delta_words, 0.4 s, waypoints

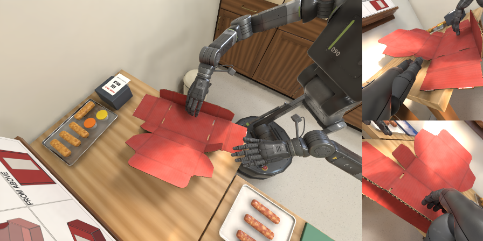R 76 648 427, -6 99 -13, -38 -14 -91, 85, tips 15 -3 124, 21 96 126, 4 97 126, -12 98 121, -28 97 106. L 282 669 217, -36 93 11, 93 34 15, 29, tips 56 -104 74, 27 -143 96, 4 -153 102, -18 -145 98, -40 -123 85. Base. Camera 1539, -1 88 48, 100 1 0

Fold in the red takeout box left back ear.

R left 2 down 38 near 4 tipnear 2 tipleft 1t500500500i500500500m500500500r500499500l500500500 L left 26 down 22 away 25 tipaway 13 ccw 9 tipleft 10t500500501i500500500m500500500r500500500l500500500 B500500500
